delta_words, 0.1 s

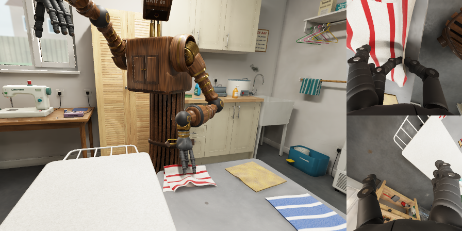R -404 -114 628, 0 100 0, 88 0 -47, 126, tips 0 -75 145, 23 74 147, 0 74 147, -23 74 147. L 69 453 788, 6 98 -21, -24 21 95, 0, tips 0 8 142, 23 -78 145, 0 -8 146, -23 -78 145. Camera 1220, 1 24 97, 100 -3 0

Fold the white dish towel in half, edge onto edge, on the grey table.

R right 0 L right 0t500475484i500500500m500541468r500500500
